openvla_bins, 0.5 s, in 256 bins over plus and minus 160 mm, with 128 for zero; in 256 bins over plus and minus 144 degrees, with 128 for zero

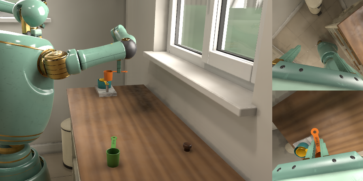R -98 -114 1610, -2 95 31, 7 31 -95, 15. L -606 -245 1690, -3 95 30, 80 20 -57, 110. Base. Camera 541, 3 -95 -30

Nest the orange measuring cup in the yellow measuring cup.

109 123 140 127 145 133 22 128 128 128 128 128 128 255 128 128 128
